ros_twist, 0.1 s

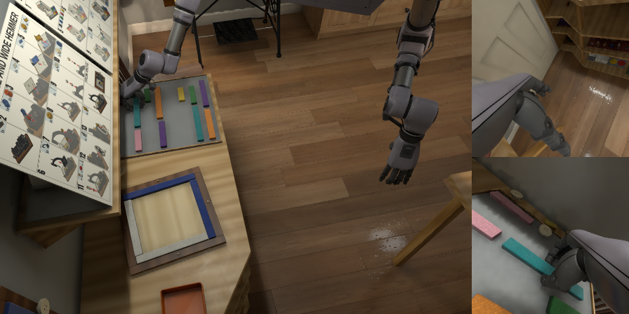R 185 -654 824, 0 0 -100, 51 -86 -1, 24, tips 15 28 125, 22 67 125, 5 66 126, -11 40 66, -27 38 59. L 223 299 915, -38 0 -92, -92 -1 38, 96, tips 15 12 123, 26 -105 124, 5 -106 125, -16 -106 122, -40 -102 103. Base. Camera 976 65 1881, -53 -20 -82, -32 95 -3

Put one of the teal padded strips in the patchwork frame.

right_twist: {linear: {x: 0.000, y: 0.000, z: 0.000}, angular: {x: 0.00, y: 0.00, z: 0.00}}
right_gripper: {position: 0.016}
right_thumb: {thumb_x: 0.000, thumb_y: -0.011, thumb_z: -0.004}
right_index: {index_x: -0.001, index_y: -0.013, index_z: 0.000}
right_middle: {middle_x: 0.000, middle_y: 0.010, middle_z: -0.004}
right_ring: {ring_x: 0.000, ring_y: 0.000, ring_z: 0.000}
right_little: {little_x: 0.000, little_y: 0.000, little_z: 0.000}
left_twist: {linear: {x: 0.000, y: 0.000, z: 0.000}, angular: {x: 0.00, y: 0.00, z: 0.00}}
left_gripper: {position: 0.096}
left_thumb: {thumb_x: 0.000, thumb_y: 0.000, thumb_z: 0.000}
left_index: {index_x: 0.000, index_y: 0.000, index_z: 0.000}
left_middle: {middle_x: 0.000, middle_y: 0.000, middle_z: 0.000}
left_ring: {ring_x: 0.000, ring_y: 0.000, ring_z: 0.000}
left_little: {little_x: 0.000, little_y: 0.000, little_z: 0.000}
cmd_vel: {linear: {x: 0.000, y: 0.000}, angular: {z: 0.00}}
